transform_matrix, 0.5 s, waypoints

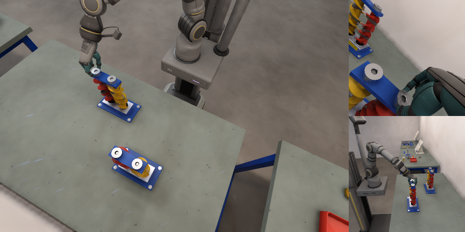R 458 -225 1014, 0 0 -100, 100 -8 -1, 13, tips 8 22 104, 14 58 105, 6 36 57. Base. Camera 707 188 1502, -41 -12 -90, -44 89 8
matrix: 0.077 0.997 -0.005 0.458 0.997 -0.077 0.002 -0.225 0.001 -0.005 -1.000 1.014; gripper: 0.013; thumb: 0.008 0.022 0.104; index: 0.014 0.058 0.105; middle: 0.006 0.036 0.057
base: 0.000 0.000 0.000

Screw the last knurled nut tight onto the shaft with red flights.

matrix: 0.266 0.964 -0.001 0.459 0.964 -0.266 0.003 -0.227 0.003 -0.002 -1.000 1.015; gripper: 0.000; thumb: 0.018 0.049 0.094; index: 0.017 0.033 0.095; middle: 0.006 0.037 0.053
